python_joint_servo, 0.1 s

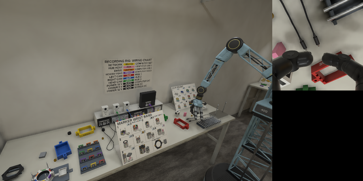R joints 88 53 16 116 -13 11 -129, 262 -532 892, 18 2 -98, 44 89 10, 15, tips 0 -20 158, 30 125 157, 0 18 160, -30 125 157. Torso joints 692. Base. Camera 1365 240 1636, -43 -82 -39, -89 45 5
arm.servo_j([1.536, 0.932, 0.282, 2.025, -0.223, 0.191, -2.250])
arm.gripper.move(0.015)
arm.move_thumb(0.000, -0.020, 0.158)
arm.move_index(0.030, 0.125, 0.157)
arm.move_middle(0.000, 0.018, 0.160)
arm.move_ring(-0.030, 0.125, 0.157)
torso.move(0.692)
base.move(0.000, 0.000, 0.000)

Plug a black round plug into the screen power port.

arm.servo_j([1.533, 0.946, 0.277, 2.019, -0.226, 0.183, -2.250])
arm.move_thumb(0.000, -0.021, 0.158)
arm.move_ring(-0.030, 0.124, 0.157)
